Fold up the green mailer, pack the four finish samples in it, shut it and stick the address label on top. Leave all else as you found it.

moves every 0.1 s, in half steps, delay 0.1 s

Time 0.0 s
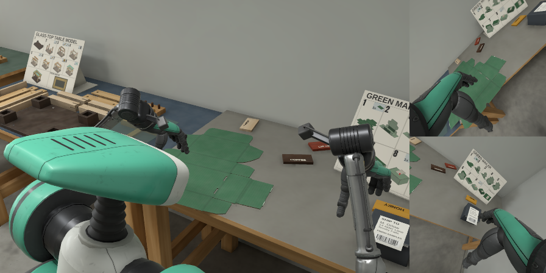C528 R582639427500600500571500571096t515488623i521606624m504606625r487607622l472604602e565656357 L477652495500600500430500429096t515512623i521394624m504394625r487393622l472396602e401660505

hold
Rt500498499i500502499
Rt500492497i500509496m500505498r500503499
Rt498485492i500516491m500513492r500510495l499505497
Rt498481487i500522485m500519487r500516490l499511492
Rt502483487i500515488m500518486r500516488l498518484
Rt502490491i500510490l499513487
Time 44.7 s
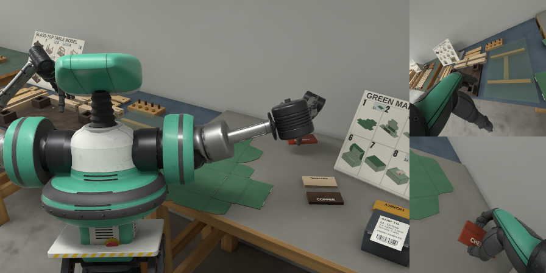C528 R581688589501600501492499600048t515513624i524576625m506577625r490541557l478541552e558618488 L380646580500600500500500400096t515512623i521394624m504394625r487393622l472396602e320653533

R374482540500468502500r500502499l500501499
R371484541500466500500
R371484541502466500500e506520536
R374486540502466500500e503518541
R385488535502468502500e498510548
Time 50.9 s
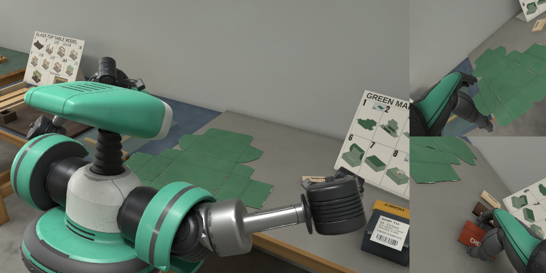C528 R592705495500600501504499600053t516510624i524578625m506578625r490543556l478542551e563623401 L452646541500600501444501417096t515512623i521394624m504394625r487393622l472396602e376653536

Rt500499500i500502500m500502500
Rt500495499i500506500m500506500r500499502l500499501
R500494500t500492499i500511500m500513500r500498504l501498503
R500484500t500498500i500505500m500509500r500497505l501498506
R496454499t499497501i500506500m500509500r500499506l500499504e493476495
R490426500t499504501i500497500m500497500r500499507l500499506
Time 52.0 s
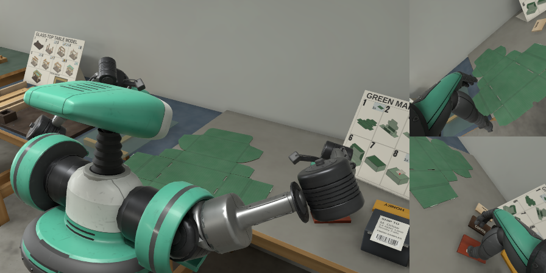C528 R580682498501600500509500600047t515516625i524577626m506579626r490540566l478539560e556607398 L452646541500600501444501417096t515512623i521394624m504394625r487393622l472396602e375653536

R435444513500510502500t500510500i500489500m500487500
R450458510500506500500t500510500i500488500m500495500e473462502
R466472507500504500500t500503500i500494500m500494500e489486496
R484488501t500504500i499497500e499498496
Rt500507498i499495499m500494499r500500499l501500499e500502498
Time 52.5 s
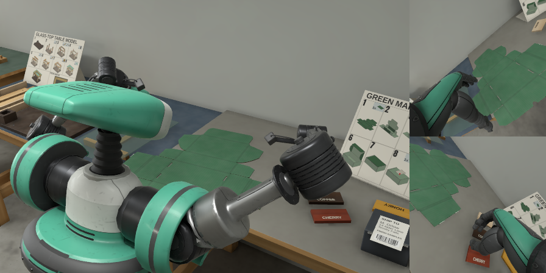C528 R568673500500600500515499599024t515526625i524566626m506566626r490540566l478539560e550598398 L452646541500600500444501417096t515512623i521394624m504394625r487393622l472396602e376653536

Rt500502500i500499500m500498500r500501500l501500500
R500500500
Rm500501500
Ri500501500
R502500498
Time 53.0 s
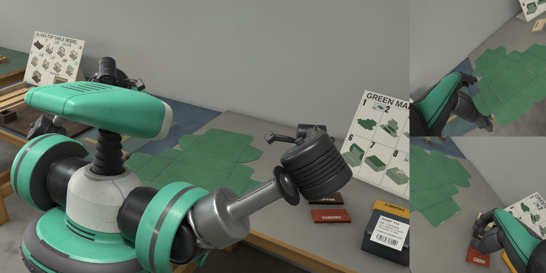C528 R568673500500600501515499599021t515529625i524564626m507564625r490541566l479539560e550598398 L452646541500600501444501417096t515512623i521394624m504394625r487393622l472396602e376653536

R507496493500502500500r500499500
R517492483500506500500
R530488468500508500500e506514465
R540488454500510500500e510526451
R548488443500512500500e510536441
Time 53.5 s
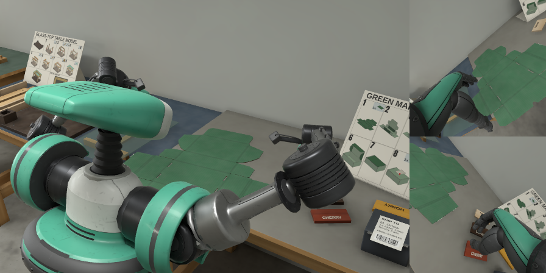C528 R574671494500600501520499598021t515529625i524565626m507565625r490540566l479539560e551601391 L452646542500600501444501417096t515512623i521394624m504394625r487393622l472396602e375653536

R549492437502514502500e509544435
R548498433501516504500e510558431
R542506432501516506500e509570433
R533518439499514508500e512586441
R520526451499512508500e514596454
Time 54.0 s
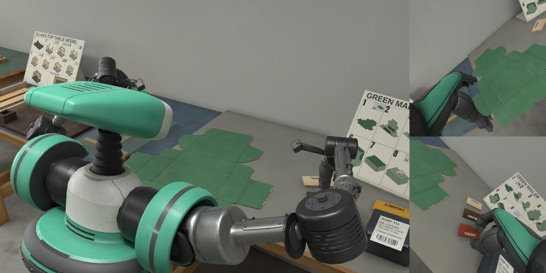C528 R585671478496600503533499594021t515529625i524565626m507565625r490540566l479539560e553618374 L452646541500600500444501417096t515512623i521394624m504394625r487393622l472396602e376653536

R508534467498508510500e515602470
R492538487498504510500e516608489
R478540509498500510500e517614507
R466534531499496508500e519616532
R455524549499492504500e519606554
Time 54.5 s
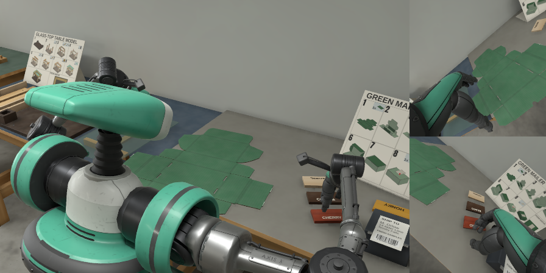C528 R582680476487599503536502593021t515529625i524565626m507565625r490540566l479539560e558646372 L452646541500600501444501417096t515512623i521394624m504394625r487393622l472396602e375653536

R445512564498488500500e519592570
R439500571498486498500
R435488574499486494500
R435480570499488492500
R438472565500488488500
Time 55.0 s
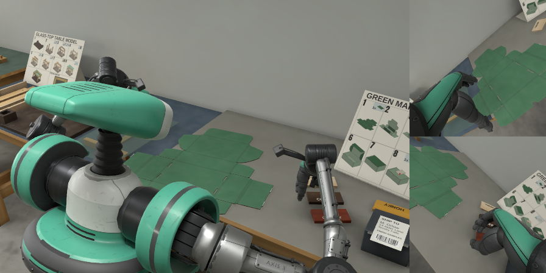C528 R567680494490599500525502597021t515529625i524565626m507565625r490540566l479539560e561664393 L452646542500600501444501417096t515512623i521394624m504394625r487393622l472396602e375653536

R442470557500490488500
R449470548502490488500
R459474538502492490500
R469480525501494494500
R482488513501498496500
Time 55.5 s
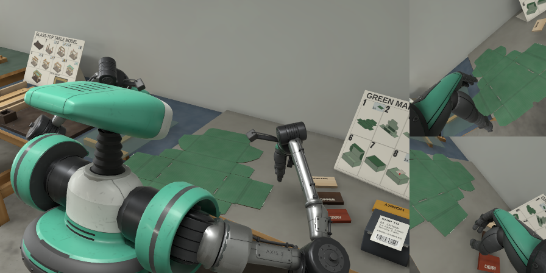C528 R556673506499600500518500598021t515529625i524565626m507565625r490540566l479539560e562667409 L452646542500600501444501417096t515512623i521394624m504394625r487393622l472396602e375653536

R493494505
hold
hold
hold
Lt503498501i500498499
Lt530479502i501490496m500493499r500498499
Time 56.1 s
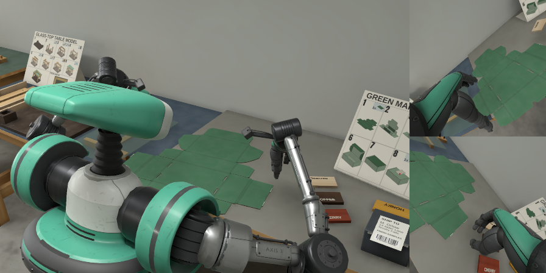C528 R555673507500600500518500598021t515529625i524565626m507565625r490540566l479539560e562666410 L452646541500600501444501417096t516512623i521394624m504394625r487393622l472396602e375653536

Lt555449491i503474485m500482496r499488496l498497498
Lt555422471i505467477m500469489r497480491l494491493
Lt521412454i505472477m500463480r496468480l490485487
Lt490432460i503483483m500476485r496476482l490483483
Lt480462477i501492491m500488490l493489488
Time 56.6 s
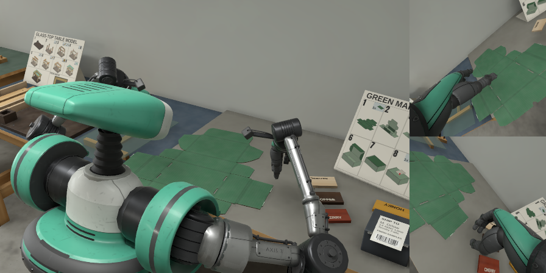C528 R555673507500600500518500598021t515529625i524565626m507565625r490540566l479539560e562666410 L452646541500600501444501417041t573413584i526361602m504353608r484361604l463384593e375653536

Lt485484490m501494494r499494493l497494493
Lt491494497l499496495
R499502506t500501500i500499500 L497508504r500498498l499497497
R495508517 L491524515498502502500m500499499e464500486
R490518537502500500500t500503500m500499500 L485544530497506504500l499497497e430488470
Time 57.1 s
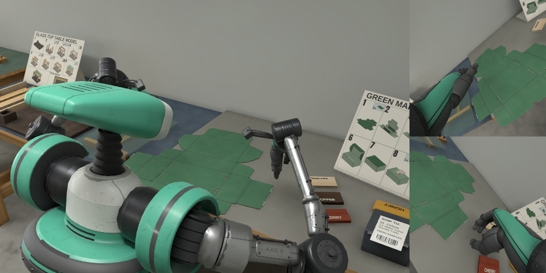C528 R555674508500600500518500598020t515529625i524564626m507565625r490540566l479539560e562667412 L452648543500600500443500418028t556396574i526360601m505347602r482355597l460378586e373653535

R486530560t501509498i499496499m500496499r500501498l500500499 L476568547495508503500e407482452
R483538576502500498500t500503500i500497500m500496500r500501500l499500500 L471584554495510503500
R484540582504500499500t500509498i499495499m500496499r500500499l500500499 L468592557493510503500l500499498
R484540584t499498501i500500501m500500501r500500501l500500501 L470592560493510503500l500499498
R483540586t500504499i500498500m500498500l501500500 L470590560495510503500l500499499
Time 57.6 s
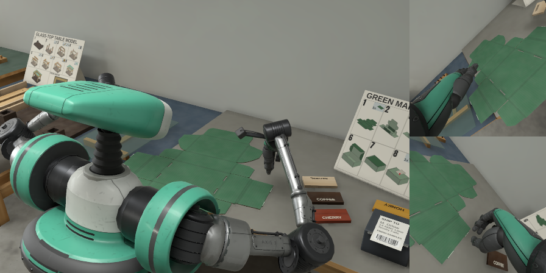C528 R551683527500600502518498598008t515537624i523560625m506560625r490540565l479539559e557671426 L445669556496600495437493423028t556396574i526360601m505346602r483355597l460378586e353650523

R484538584504502499500t501512496i499493498m499493498r500500498l500500498 L470590560495512503500
R484538581t500501500i501497500m500497500r499500500l501500500 L470590560495510503500
R486534573506500499500t500505499i500496499m500497499r500500499l500500499 L471586554495510503500l500499498
R489530563t499493503i501502501m500501502r500500501l500500501 L474574548497508504500
R492522547t500499500i500499500m500499500 L479558539497506504500
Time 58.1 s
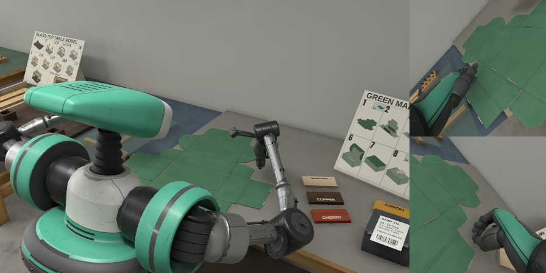C528 R547692547500600504518496598000t515541623i523555625m506556624r490540565l479539559e550672441 L437691570491599491430487429028t556396574i526360601m505346602r483355597l460378586e349650520

R495514530502502498500t501507498i499496499m500496499r500500498l500500498 L487538526500504502500l500499499
R497506516t500499500i500499500m500499500r500500501l500500501 L494520513
Rm500501501l500500501 L497506504l499498498
Rt499495502i501502501 L500500500500500500500l499498498
hold
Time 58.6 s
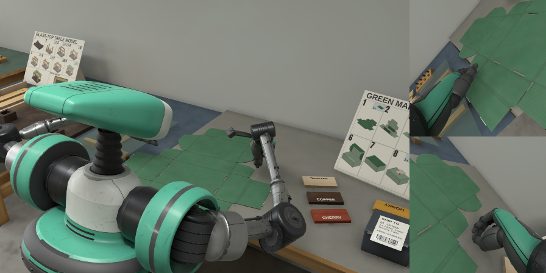C528 R547694551500600505519495598001t515539624i524555625m506556625r490540566l478539560e548672444 L435696574490599491429486431028t556396574i526360601m505346602r483355597l460377585e350651520

R500500500
Ll500501500
Ll500501501
L500498498
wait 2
R500508500 L500508500
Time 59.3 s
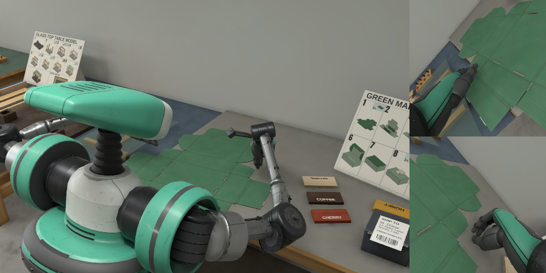C528 R547694551500600505519495598003t515538624i524556626m506556625r490540566l478539560e548672444 L435696574490599490429486431028t556396574i526360601m505346602r483355597l460377585e350651520

R502518500 L500518500
R502530500 L500530498
R500536498 L502538500
R498540498 L502542498
R496536499 L503538496
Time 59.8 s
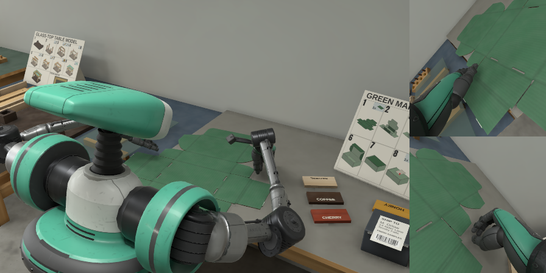C528 R547702551500600505519495598003t515538624i524556626m506556625r490540566l478539560e547675443 L436704574490599490429486431028t556396574i526360601m505346602r483355597l460377585e350653520

R489524496 L504524487
R484508489 L508510477
R487504471t501499500 L512502466500502500500
R498504453500504500500 L518498456500504500500
R511504433500506500500t501497501 L523498445500508500500i501497496
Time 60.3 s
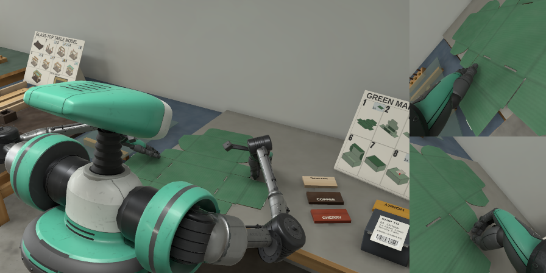C528 R544705546501600506519494598000t515541624i524556625m506556625r490540566l478539560e548679438 L438707567490599491428486431029t556396574i526359601m503346601r482355597l460377585e349652519

R522502419500508500500t501496501 L526498440500508500500
R527502413498508502500t500495502 L528500440500508500500m501501502
R527502411498508502500t499494502e530496416 L528500440498510500500
R527502411498510502500 L530500442498510502500m501501501
R525504413498510500500t499494501 L532498444500508502500
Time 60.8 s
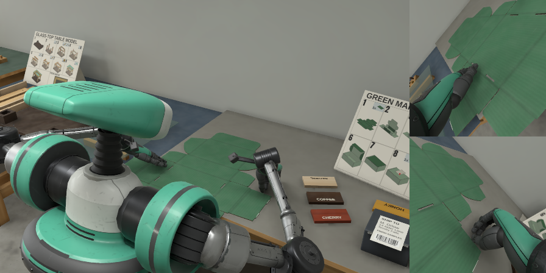C528 R550705525501600506527494596001t516539624i524556625m506556625r490540566l478539560e555679417 L445707552490599492423487437029t556396574i527359600m504346601r483355597l460377585e349653519

R524504419498508500500t499494501 L533500449500508500500
R523504425498506502500 L528502454498508500500m501501501
R518504444498506502500t498494501 L522502465498506502500m501499498e512512510
R510504463 L514502478498504502500m502499498e511508508
R505504483 L506502489
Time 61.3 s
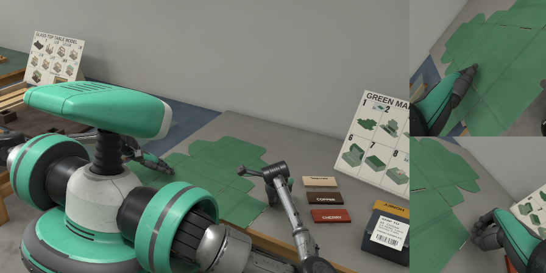C528 R554705509501600506532494594003t516537624i524556625m506556625r490540566l478539560e558676401 L451707542490599493420487441028t556396574i527359600m503348604r483355597l460377585e352657521

Lm502499497
Rt498496501 L500502500m503499497
Lm503499497
L500500500m503498496
R502496498t497496501 L500494500m503497494
R502488498 L500486502m503497493
R497478504 L496476511m502496492
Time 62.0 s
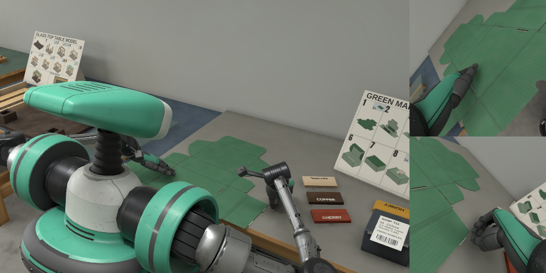C528 R555704508501600505532495595006t514535625i524556625m506556625r490540566l478539560e558675400 L452706541489599492420487442028t556396574i527359600m506347602r483355597l460377585e352657521

R487474514500502500500t501502500 L489472527500502500500m499499497
R474480532500504500500t502504499 L475480553500504500500m498502503
R463492549500506500500 L462490579500506500500m498505507
R458498558500506500500 L455496596500506500500m499503504
R458500558500506500500 L455496596500506500500m500500501
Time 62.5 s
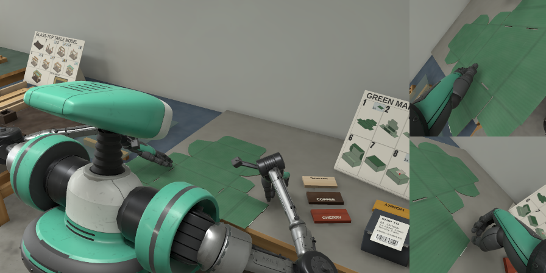C528 R549700516501600505535495593003t515537624i524556625m506556625r490540566l478539560e556679412 L446702554489599492418486444028t556396574i527359600m505347602r483355597l460377585e350653520

R461500552500504498500 L459500588500504500500m500499500
R466504543500504498500 L467502574502504500500
R479512527 L480512545
R490516512 L491520519
R498520502 L498526502500500500500
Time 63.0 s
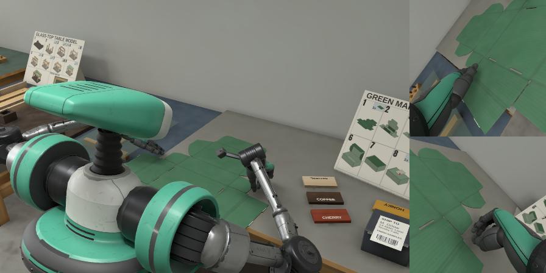C528 R542702527502600505538495592003t515538624i524556625m506556625r490540566l478539560e552681423 L438703572488599493416486447028t556396574i527359600m505347602r483355597l460377585e351654521

R498518500 L500522498
R496514499 L501516496
R492506499 L501508492
R487504496 L503504484
R485504491 L506502475
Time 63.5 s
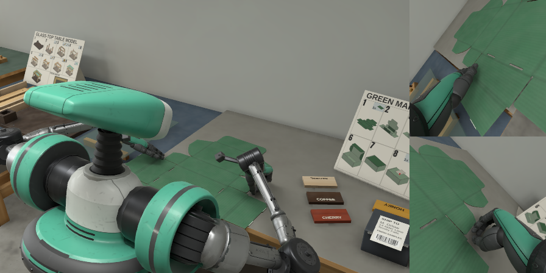C528 R540705527502600505538494592002t514539624i524556625m506556625r490540566l478539560e552682423 L438707571488599493416486447028t556396574i527359600m505346602r483355597l460377585e350654520

R497504483e509496485 L512500464
R512504476500498502500t501498501 L518500456500498500500
R524502467500496502500t501496502 L525500449500496500500m502500500
R530502465i500501500 L529498446
R533504463500496500500t499496501 L529500446498498502500m504500500
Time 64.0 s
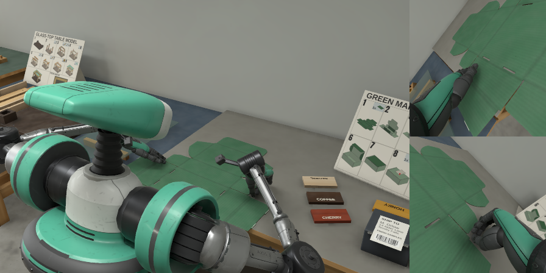C528 R542705522501600506537494593001t517540624i524555625m506556625r490540566l478539560e555681416 L442707561489599493418487445029t556396574i527359600m501346601r483355597l460377585e349653519

R535504463498496500500t498496501 L529502450498498502500m504501500
R537504464498496500500 L528500452500498500500m503501501
R537504464498496500500t497495501 L528500452500498500500m503502502
R535506463t496495501 L528500454498498502500
R530506467500496500500 L525500460498498502500m501502503
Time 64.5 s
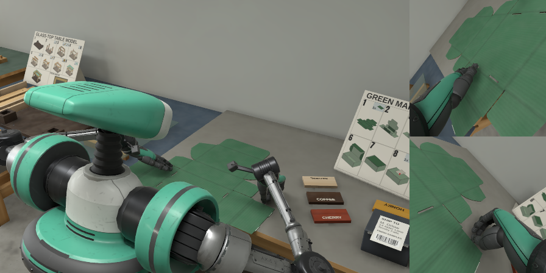C528 R551705513502600505534494594002t517539625i524556625m506556625r490540566l478539560e557677405 L449708548489599493419487443029t556396574i527359600m506345600r483355597l460377585e352657521

R522506475 L519500471
R515506484t496495501 L511502482500498500500m500503503
R508506491 L506502491
Lm500503503
Rt496494500
